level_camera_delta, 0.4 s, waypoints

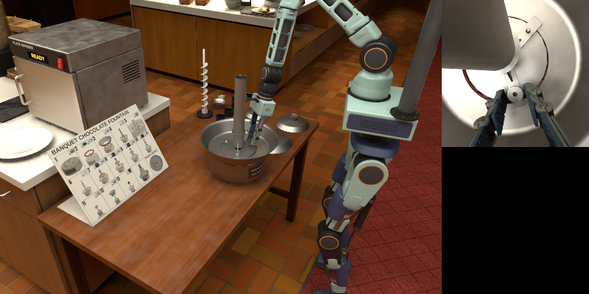R 141 782 1277, -21 98 -8, -35 0 94, 32. Base. Camera 923, 1 54 84, 100 -1 0

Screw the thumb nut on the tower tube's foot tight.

R498501502500449500500 B500500500
